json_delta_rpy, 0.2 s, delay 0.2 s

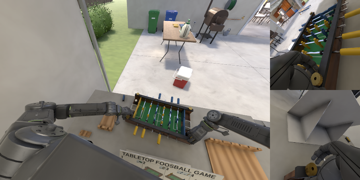R 399 -261 106, 0 1 -100, -83 56 0, 38, tips 13 14 104, 20 65 105, 5 65 105, -8 34 53, -18 32 48. L 383 187 103, -3 1 -100, -76 65 3, 38, tips 13 -14 104, 20 -64 105, 5 -65 105, -9 -34 54, -18 -33 48. Base. Camera 127 29 746, 62 24 -75, 36 -93 0

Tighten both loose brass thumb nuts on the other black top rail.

{"right": {"position": {"x": 0.4, "y": -0.1, "z": -0.4}, "rotation": {"roll": 0.1, "pitch": -0.2, "yaw": 7.9}}, "left": {"position": {"x": -0.3, "y": -0.1, "z": -0.5}, "rotation": {"roll": -0.1, "pitch": 0.0, "yaw": 11.6}, "grip": 0.47, "little": {"little_x": -0.3, "little_y": 0.0, "little_z": 1.0}}}
